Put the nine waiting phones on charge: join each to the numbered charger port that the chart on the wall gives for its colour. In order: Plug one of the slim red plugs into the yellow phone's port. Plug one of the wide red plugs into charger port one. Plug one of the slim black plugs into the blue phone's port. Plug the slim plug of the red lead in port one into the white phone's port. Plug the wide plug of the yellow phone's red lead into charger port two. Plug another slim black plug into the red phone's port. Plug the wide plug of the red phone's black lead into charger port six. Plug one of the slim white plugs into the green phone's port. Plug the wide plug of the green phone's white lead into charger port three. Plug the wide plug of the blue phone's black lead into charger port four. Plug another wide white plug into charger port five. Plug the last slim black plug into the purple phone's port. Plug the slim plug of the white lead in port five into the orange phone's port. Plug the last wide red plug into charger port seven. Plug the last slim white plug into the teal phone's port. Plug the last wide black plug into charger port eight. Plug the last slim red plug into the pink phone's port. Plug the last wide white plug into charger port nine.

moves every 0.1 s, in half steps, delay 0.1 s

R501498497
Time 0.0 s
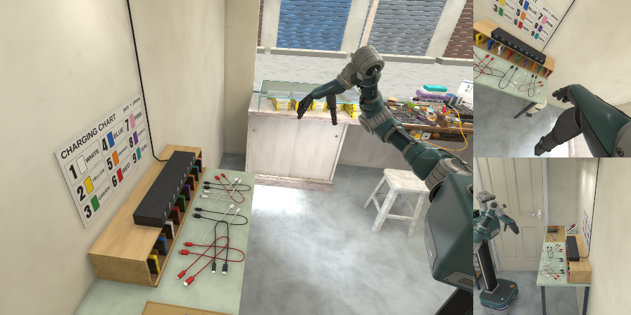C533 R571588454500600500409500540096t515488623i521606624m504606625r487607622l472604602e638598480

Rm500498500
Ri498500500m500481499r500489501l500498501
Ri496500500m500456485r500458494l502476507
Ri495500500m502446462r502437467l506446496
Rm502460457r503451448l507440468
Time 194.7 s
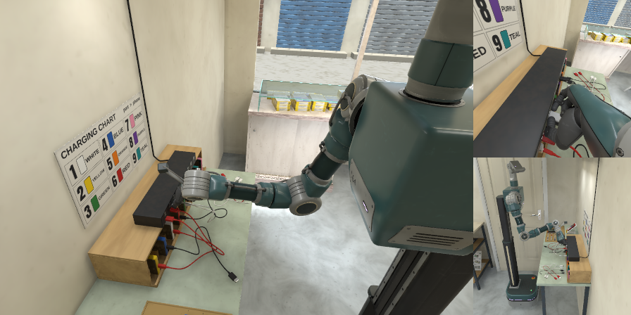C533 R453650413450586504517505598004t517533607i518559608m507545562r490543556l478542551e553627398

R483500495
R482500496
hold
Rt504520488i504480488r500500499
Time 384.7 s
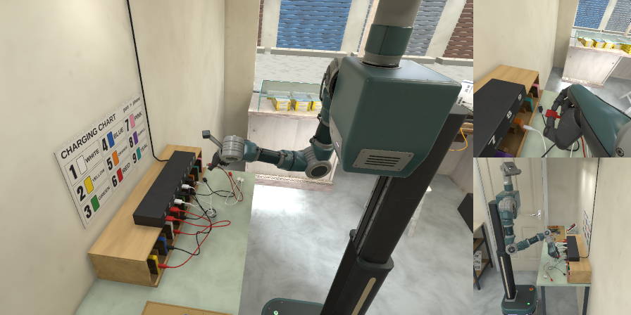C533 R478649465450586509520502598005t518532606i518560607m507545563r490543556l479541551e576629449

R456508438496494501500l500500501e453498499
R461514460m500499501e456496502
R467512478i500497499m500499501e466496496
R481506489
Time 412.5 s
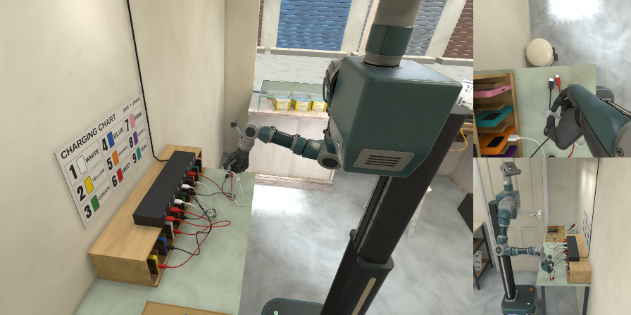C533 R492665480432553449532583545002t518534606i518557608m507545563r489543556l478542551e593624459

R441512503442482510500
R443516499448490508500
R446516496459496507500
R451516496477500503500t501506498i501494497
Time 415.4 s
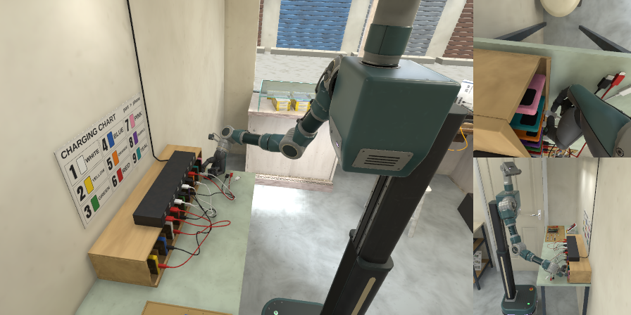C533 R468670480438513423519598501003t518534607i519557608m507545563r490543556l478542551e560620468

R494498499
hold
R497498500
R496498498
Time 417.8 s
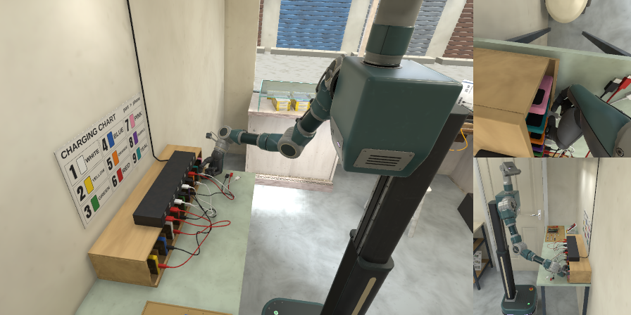C533 R464671480438515423515599508002t516535606i518558608m507545563r490543556l478542551e558620468

R486498496
hold
hold
R495496497500502500500t505516491i504484490
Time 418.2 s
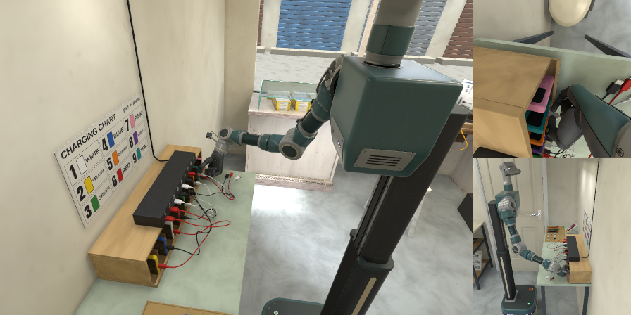C533 R464671480437516424512599510002t516535606i518558608m507545563r490543556l478542551e559620467

R503496498500500497500t502506497i501494497
R506496498501500492500t500499500i500501500
R509496498503500488500t500498500
R512494506504500489500t500497501i500502500
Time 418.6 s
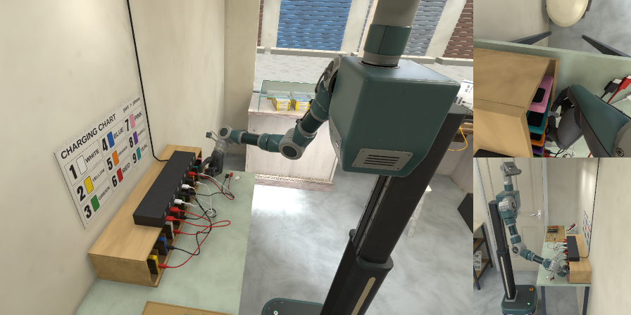C533 R464671480437518424516598510002t516534606i518558608m507545563r490543556l478542551e559620467

R518494516504498492500t500497500i500503500
R523490525506500495500
R528486529513500497500i499503500m500499502r500499502l500499501
R538478526520500497500t501500500m500499505r500498504l501498503
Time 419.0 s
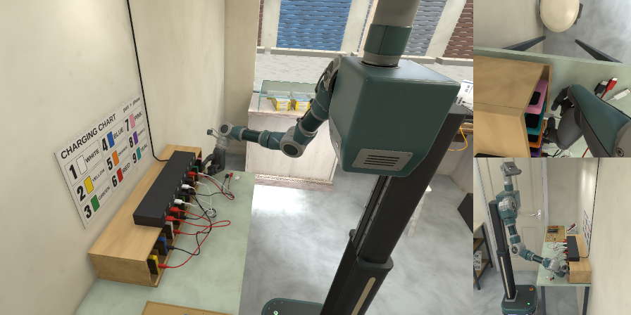C533 R468670484438525425521597514007t516531606i518562609m507545563r490543556l478542551e561620469

R545474521528502496500i500501499m500500506r500499503l501498506
R552478518542504495500m500500506r500499506l501499504
R557482514555506492500m500500505
R555486508564506490500m500499504r500499505l500500502
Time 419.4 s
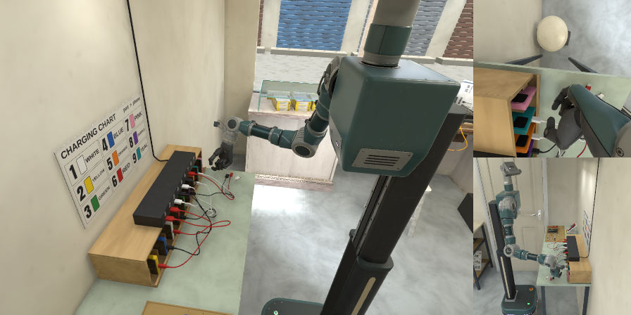C533 R477666490438544435525590537007t517531606i518563608m507544570r490541562l479540556e572620471

R552490505565506489500r500500502
R548496503565506489500r500500502l500500502
R548500503566508486500m499500501l500500502
R546502500566508486500
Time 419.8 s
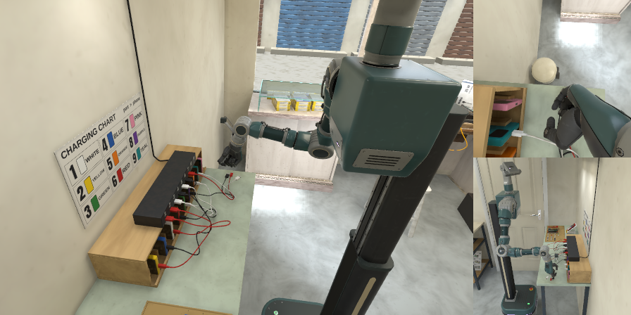C533 R488666492441572465534562571007t517531606i518563608m507543573r490540565l478539558e587621469

R544506498566508484500m500500501e528502483
R540510496564506485500e518504484
R538514496563506483500e508508481
R532516495554506485500e500510480
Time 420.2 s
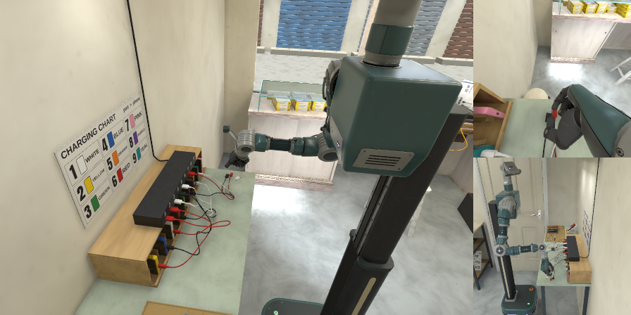C533 R497667494449586504542521588007t517531606i518563608m506543574r490540566l478539559e593622466

R525516496546506487500e494508482
R519518498533504490500e492506486
R514520499522504493500e494506489
R510514500512502496500
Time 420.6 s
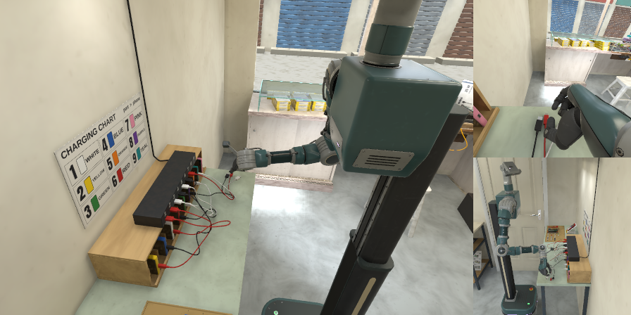C533 R502671495457585530546491589007t517531606i518563608m506543574r490540566l478539559e593623462

R504506499
hold
hold
R495504497504500499500t500497500i499503500
R488508494508500497500t500491500i499508500
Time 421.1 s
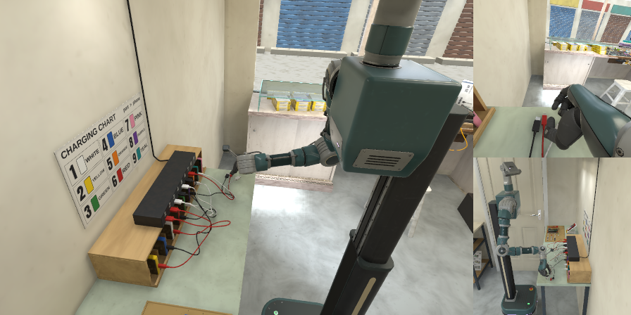C533 R503673495458584534546488588007t517531606i518563608m506543574r490540566l478539559e593624461

R488514494508500497500t499487502i498513500
R495518497506500498500t498486505i498516506
R500518497t497485512i498517514
R503514498t499486515i499510514
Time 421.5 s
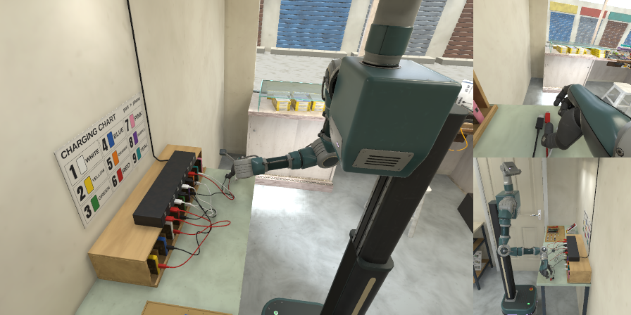C533 R500675495460584538546483587026t516519609i516577610m506543574r490540566l478539559e589625460

R508506497
R516502495i500502503
R528502493
R535502493t497498499
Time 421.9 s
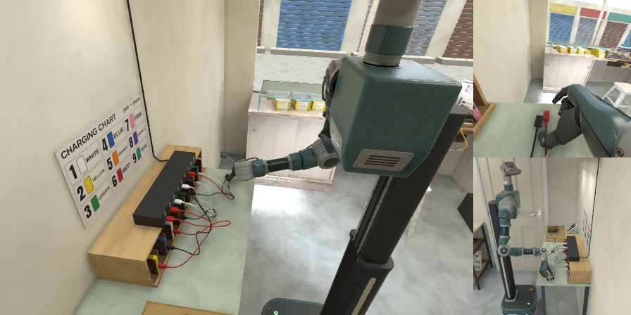C533 R502677494460583538546483587044t518506623i515588624m506543574r490540566l478539559e590625459

R541502491t495498499
R541500491t495498499e533490507
R529490492497506500500t495498500
R515480496494512502500t495498500
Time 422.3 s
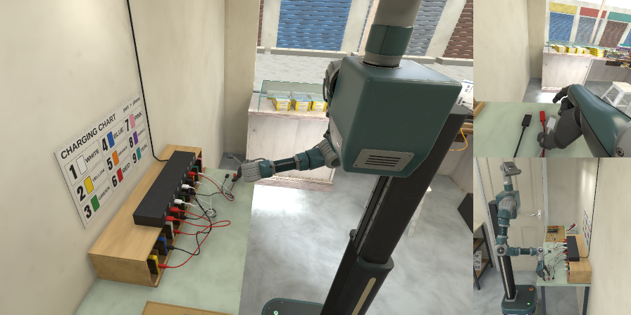C533 R509677493459583538546483587047t517504623i515590624m506543574r490540566l478539559e597624459

R498476497494522505500t498500500
R490482497495530504500t501501500
R481488495494540505500t502501500
R475492497491548507500
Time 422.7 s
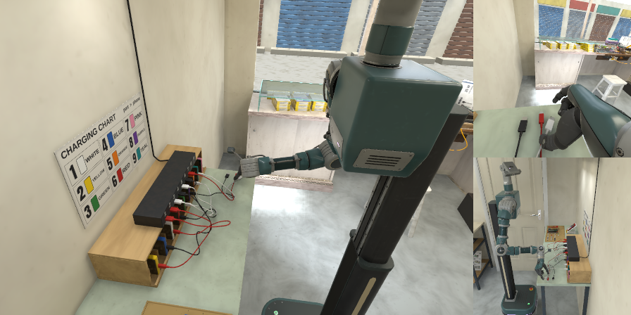C533 R510673493463584540558488581048t513504623i515590624m506543574r490540566l478539559e594625456

R465494497487560513500
R459496497488568517500e384516431
R458500492491568517500
R464504490494560515500
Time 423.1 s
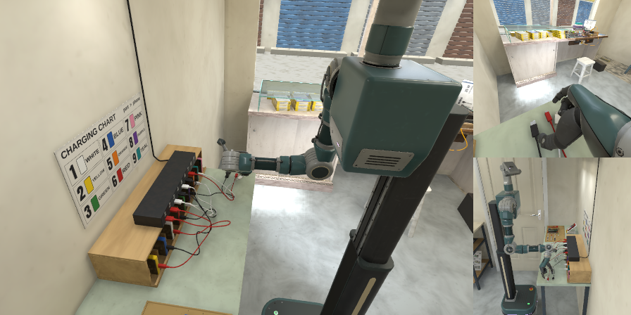C533 R503672493473585546585499552047t515504623i515590624m506543574r490540566l478539559e576630445

R471506492496552514500
R476506496497546512500
R482508496499536508500
R488508497499524506500
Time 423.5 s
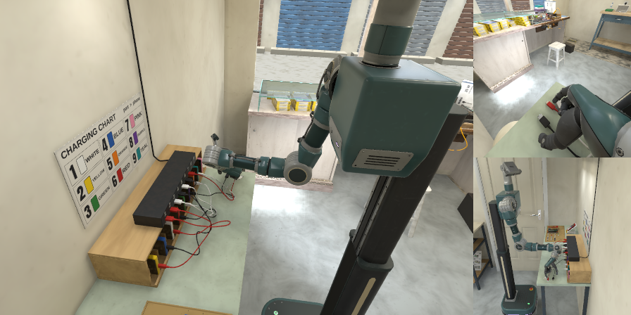C533 R497674492483584551598510516047t515504623i515590624m506543574r490540566l478539559e557628437

R495506497500514503500
hold
hold
hold
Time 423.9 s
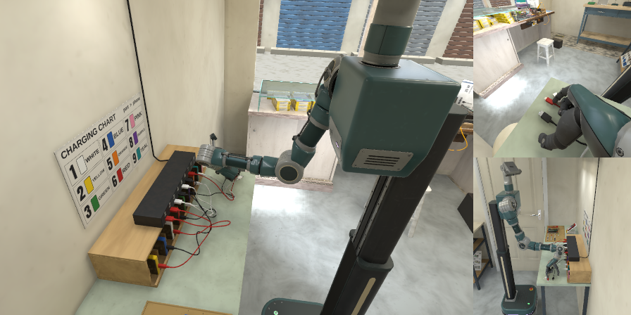C533 R495675491488584553599512504047t515504623i515590624m506543574r490540566l478539559e551627436

hold
R486496511501498507500
R475494520503498513500
R478498517502500516500
R494508505500500513500
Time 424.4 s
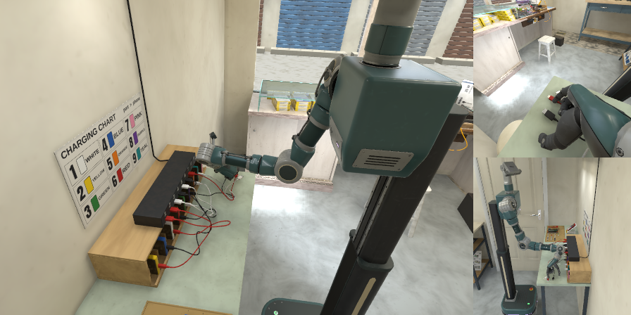C533 R492675494484583553599516505047t515504623i515590624m506543574r490540566l478539559e550626437

R510508497
R521504494
R529500495
R532498495
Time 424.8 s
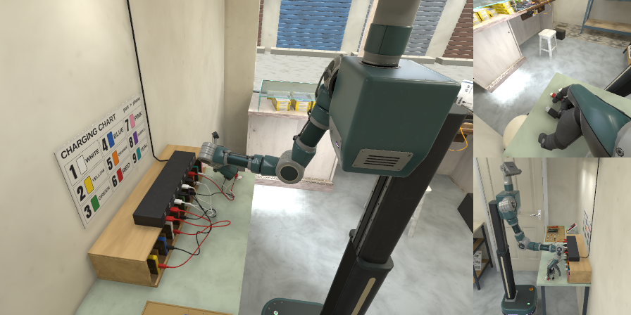C533 R493676494479582553597522505047t515504623i515590624m506543574r490540566l478539559e553627437

R520490497502500496500e515504506
R505486496501500492500
R492492499499500486500
R486504498498500484500
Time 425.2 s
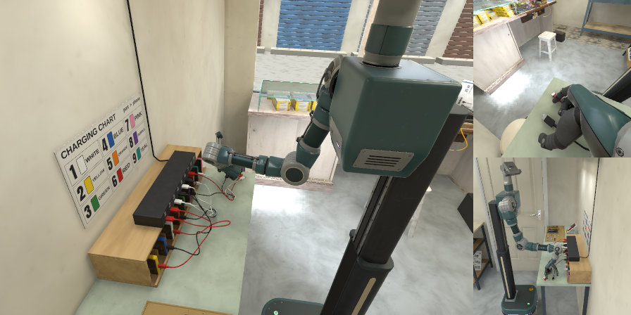C533 R497675494481583553598519505047t515504623i515589624m506543574r490540566l478539559e556628437

R492506499499500488500
hold
hold
hold
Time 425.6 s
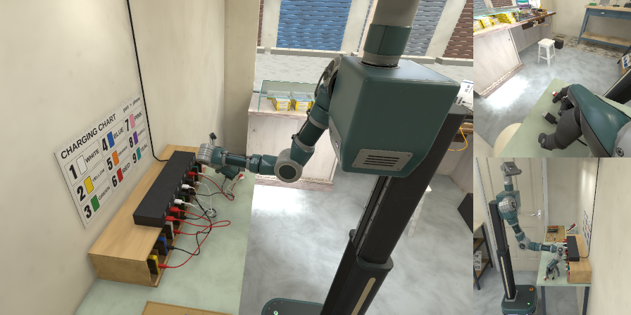C533 R495675494488584552599511505047t515504623i515589624m506543574r490540566l478539559e551626438

R506510501500502497500t500501499i500497496
R507520502499502493500t500506493i500492487
R507524502500502490500t501512484i501489484
R504522499501500489500t501511486i502490489
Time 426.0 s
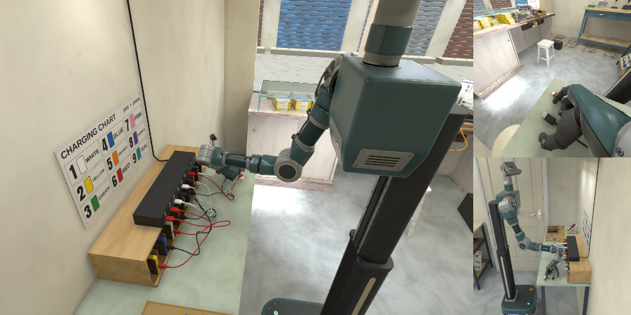C533 R496677494490585552599509504042t515507621i515584619m506543574r490540566l478539559e550626439

R503520498501500492500t501510491i502492496
R502516499501500494500t500502497i500497499
R503514498t500504499i500497500
R503512498t500503499i500497499m500500499
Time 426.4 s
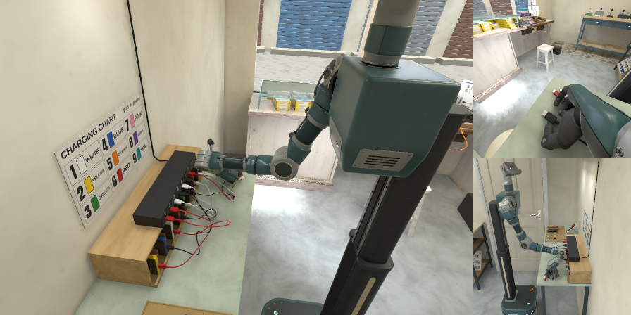C533 R496682495496585553600503504024t516519607i517573608m506543574r490540566l478539559e547625440

R503510498500500500500t500508498i501492497m500500497r500500497l501500498
Rt501512497i502488496l501500497
Rm500500497r500500497
Rt500495502i499507503m500500502r500500502l500500502
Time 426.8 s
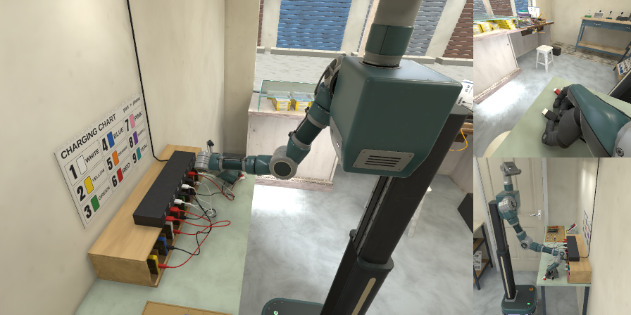C533 R497683495497585552600502504012t517527605i518565605m506543572r490540564l479539558e546624440

Rl500500502
Rt500491502i498509503r500500503l500500503
Rt500494501i499505502r500500502
R503504498t500501501i500500502
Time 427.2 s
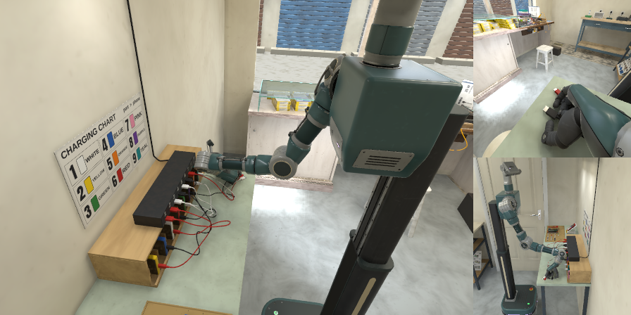C533 R496683495496585552600502504018t517523606i517569606m506543574r490540566l479539559e546624440

R505498496501504502500t499504499i500497500r500500499l500500499
R506492498501506502500t500511497i501491497m500500497r500500497l500500497
R504492499501508502500t501516495i502486494
R504496499503506500500t500499501i499503501m500500499r500500499l500499500
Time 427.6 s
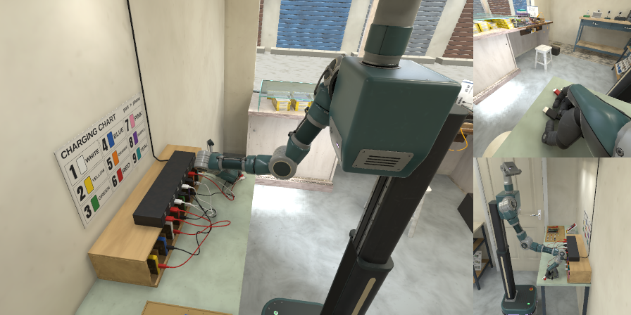C533 R497682495497585552600502502013t517527605i518566606m506543573r490540565l479539559e546624440

R503502498503504500500m500500502r500500502l500500502
R503504498t500493502i499508503l500500502
Rt500497501i499502501m500500502
Rl500500501
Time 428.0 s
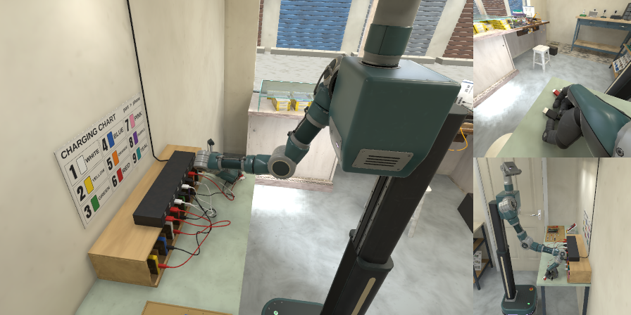C533 R497682495499585553600502499014t517526606i517568607m507543573r490540566l479539559e545624440

R503500498500500500500
hold
Rt500504500i500496500
Rt501505500i501495500
R502502499i501495500
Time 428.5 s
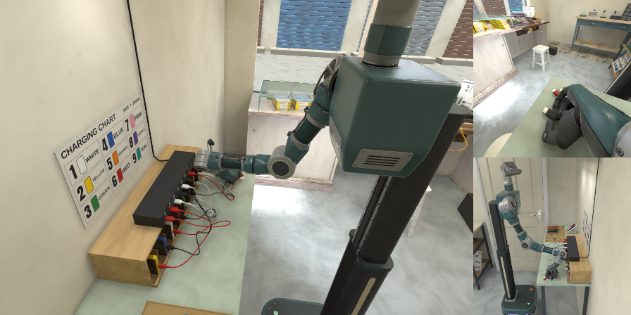C533 R497682495499585552600502498012t517527607i517566608m507543574r490540566l479539560e545624440

Rt500503500i500495500
Ri501495500
Ri501495500
Rt500499499i500499499
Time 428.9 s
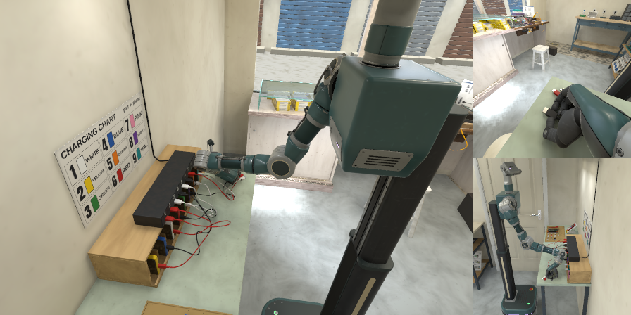C533 R497683495499585552600502498006t517531607i518560608m507543574r490540566l479539560e545624440

Rt500503498i500496498m500500499r500500499l500500499
Rt501507497i501493497m500500497r500500497l500500497
Rt501508497i502492497l501500497
Rt501508497m500500497r500500497
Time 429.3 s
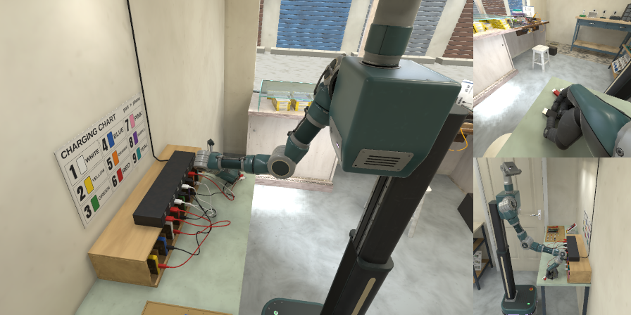C533 R497683495499585552600502498004t518532606i518559608m507543572r490540564l479539558e545624440

Ri501492496m500500497r500500497l501501497
Rm500500497r500500497
Ri501491496m500500497r500500497l500500498
Rm500500497r500500497l500500498
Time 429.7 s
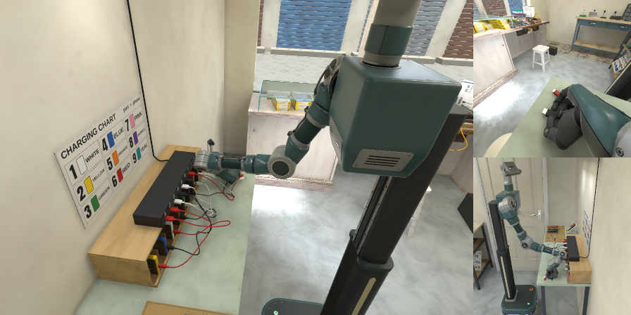C533 R497683495499585552600502499004t518532606i518559608m507543568r490540561l479540554e545624440

hold
Rm500500497r500501498l500501498
hold
R502494499
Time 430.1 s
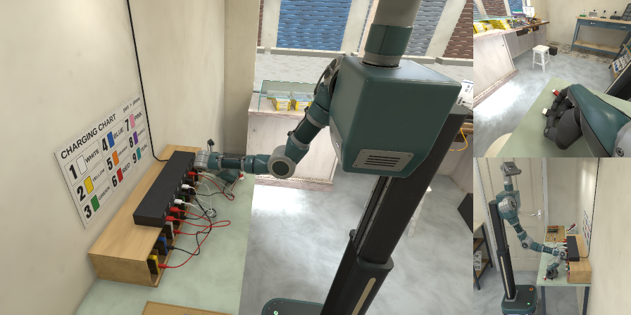C533 R497683495499585553600502499004t518533606i519559608m507544565r491540558l479540552e545624440

R500486497t500508496m500501499r499501499l500501499
R502480499500498500500t500506497i501492496m500501499
R503476498500496500500t500504498i500494497m500501499r499501499
R503474498501494502500i500495497r500502500
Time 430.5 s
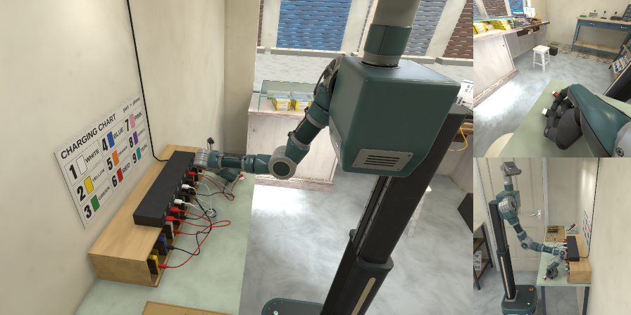C533 R497680495499585552600502499004t517533606i518559609m507544563r490541557l478541551e546624440

R500474497501492502500m500500501l500500501
R502482499m500500502r500501501
hold
hold
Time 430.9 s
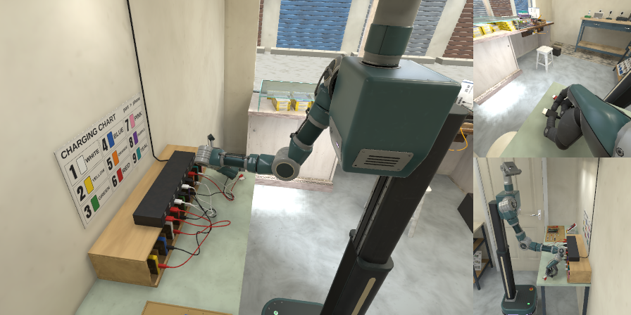C533 R497676495496585553600503503004t517533606i518560609m507545564r490543557l478542552e549625439

hold
R502488493500490500500
R501476489500478500500
R502468483500466500500
R498466481500460500500e553514509
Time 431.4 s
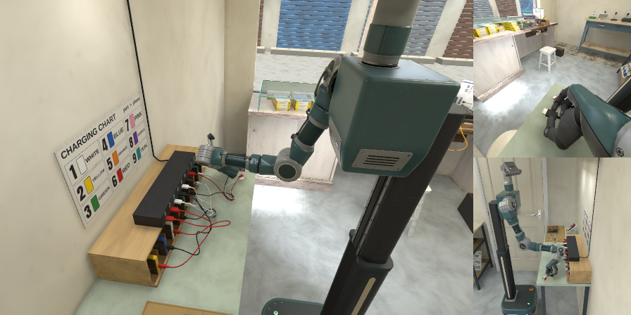C533 R497674494492585552599502510004t517533606i518560609m507545565r490543558l478542552e552626439

R495466478500454500500
R493466478500452500500
R489466476500450500500i501494497
R486468473498448501500
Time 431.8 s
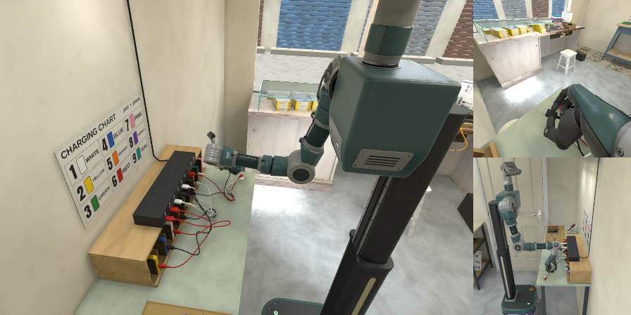C533 R495667490477585547592503540004t517533606i518560609m507545565r490543558l478542552e563629441

R482470471498448501500e548502526
R482472471500450500500e545498531
R478472469500450500500e540496532
R478474466498448501500e536494530
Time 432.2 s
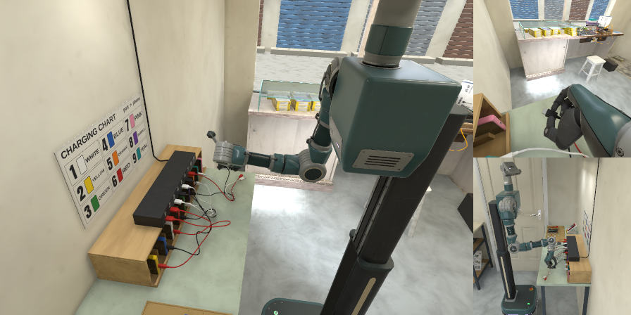C533 R491661484462586535572503570004t517533606i518559609m507545565r490543558l478542552e573630445

R477476465498448501500e533494532
R476476466498450501500e528492536
R473476465498450501500e521490537
R467476462498450501500e514488537
